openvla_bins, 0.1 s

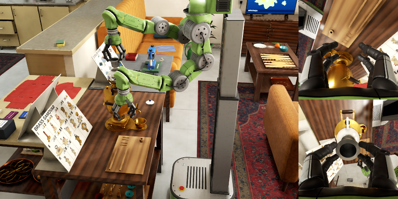R -201 -236 1776, 3 87 49, 95 12 -27, 52, tips 19 -34 146, 18 33 146, -18 33 146, -18 -35 146. L -137 87 1672, -2 83 56, -91 22 -35, 50, tips 18 33 147, 18 -33 147, -18 -33 147, -18 33 147. Base. Camera 1111, -2 -87 -49

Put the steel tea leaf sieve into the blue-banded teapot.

128 131 130 128 128 128 74 128 128 128 128 128 128 128 128 128 128 128 128 128 128 128 128 128 128 100 128 128 128 128 128 128 128 128 128 128 128 128 128 128 128
